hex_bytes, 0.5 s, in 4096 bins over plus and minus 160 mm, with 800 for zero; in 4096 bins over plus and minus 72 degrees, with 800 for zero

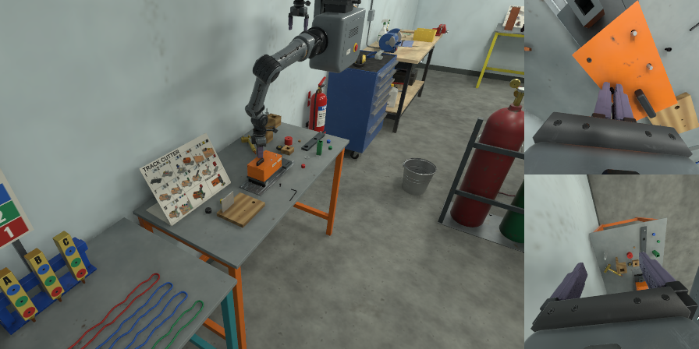R 216 436 2211, 0 100 0, 84 0 -55, 94. L -24 945 1552, 0 100 -1, 21 -1 -98, 10. Base. Camera 1079, -1 57 82, 100 1 0

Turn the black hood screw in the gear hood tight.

8008008008008008000008027FF7F38027FDA77EE0800800800
